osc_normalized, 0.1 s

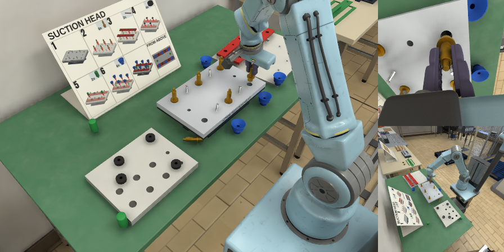R 453 -242 135, 0 -20 -98, -100 0 0, 12. Base. Camera 23 507 769, 47 -50 -73, -73 -68 0

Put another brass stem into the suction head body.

[0.000, -0.001, -0.020, 0.000, 0.000, 0.000, 1.00, 0.000, 0.000, 0.000]
